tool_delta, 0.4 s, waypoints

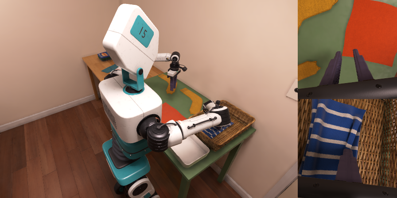R 492 913 833, 47 88 9, 53 -20 -82, 0. L 177 734 1090, 1 100 0, -56 1 -83, 30. Base. Camera 944, -1 61 79, 100 2 0

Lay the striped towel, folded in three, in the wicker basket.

R458504484517486508500 L500500500 B500500500
